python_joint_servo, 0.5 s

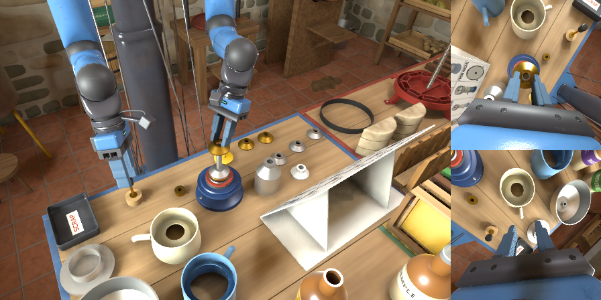R joints 6 -7 118 0 -91 114, 455 -253 223, 34 -3 -94, 82 -48 31, 39. L joints -22 3 106 15 -95 135, 447 5 217, 12 -32 -94, -94 -33 0, 27. Torso joints 815. Base. Camera 987 -316 776, -61 38 -69, 52 85 1
right.servo_j([0.098, -0.128, 2.060, -0.001, -1.585, 1.982])
right.gripper.move(0.039)
left.servo_j([-0.385, 0.050, 1.849, 0.260, -1.656, 2.349])
left.gripper.move(0.027)
torso.move(0.815)
base.move(0.000, 0.000, 0.000)

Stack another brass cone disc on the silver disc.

left.servo_j([-0.385, 0.028, 1.672, 0.260, -1.459, 2.299])
left.gripper.move(0.000)
